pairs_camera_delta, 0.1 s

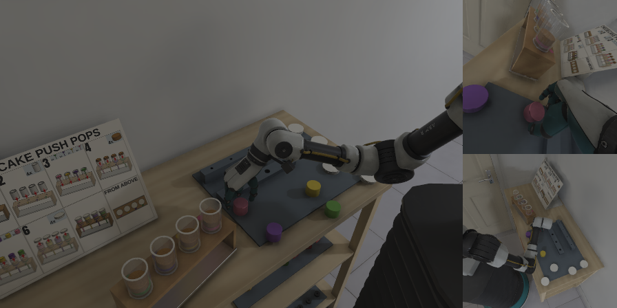R 26 136 1009, 0 76 64, -89 29 -34, 37, tips 15 11 125, 15 83 126, 6 44 74, -10 40 66, -21 39 59. Base. Camera 803, 1 -76 -65

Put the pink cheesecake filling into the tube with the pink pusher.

position x=+0 y=+2 z=+2 rotation rx=+0.1 ry=-0.1 rz=+0.0 grip=+1 thumb thumb_x=+0 thumb_y=+0 thumb_z=+0 index index_x=+0 index_y=-1 index_z=+0 middle middle_x=+0 middle_y=+0 middle_z=+0 ring ring_x=+0 ring_y=+0 ring_z=+0 little little_x=+1 little_y=+0 little_z=+0 | base forward=+0 left=+0 turn_left=+0.0
